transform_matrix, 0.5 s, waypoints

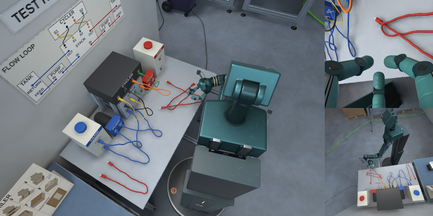R 412 177 1001, -25 64 -72, 26 -67 -69, 20, tips 0 -18 152, 16 9 152, -16 9 152. Base. Camera -300 115 2055, 47 18 -86, 25 -97 -6
matrix: 0.932 0.259 -0.252 0.412 0.362 -0.673 0.645 0.177 -0.003 -0.692 -0.722 1.001; gripper: 0.020; thumb: 0.000 -0.018 0.152; index: 0.016 0.009 0.152; middle: -0.016 0.009 0.152
base: 0.000 0.000 0.000

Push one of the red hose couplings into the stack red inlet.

matrix: 0.933 0.262 -0.249 0.408 0.361 -0.673 0.645 0.177 0.001 -0.692 -0.722 1.003
base: 0.011 0.000 0.002
